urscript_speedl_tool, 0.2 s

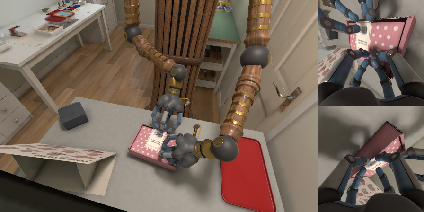R 47 661 430, -21 80 -56, -28 -60 -75, 35, tips 0 -19 179, 30 0 179, 0 35 179, -34 -1 179. L 55 657 304, -60 74 31, 76 40 52, 17, tips 0 17 177, 20 0 179, 0 -20 179, -16 -2 176. Base. Camera 751, 3 75 66, 100 -3 0

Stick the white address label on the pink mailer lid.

speedl(in_tool([-0.003, 0.018, 0.014, 0.00, 0.00, 0.00]), a=5) # right
rq_move(210) # right
set_thumb([0.000, 0.000, 0.000]) # right
set_index([0.000, 0.000, 0.000]) # right
set_middle([0.000, 0.000, 0.000]) # right
set_ring([0.000, 0.000, 0.000]) # right
speedl(in_tool([0.000, 0.000, 0.000, 0.00, 0.00, 0.00]), a=5) # left
rq_move(227) # left
set_thumb([0.000, 0.007, 0.003]) # left
set_index([0.000, 0.000, 0.000]) # left
set_middle([0.000, 0.000, 0.000]) # left
set_ring([-0.010, 0.009, 0.007]) # left
set_base([0.000, 0.000, 0.00])
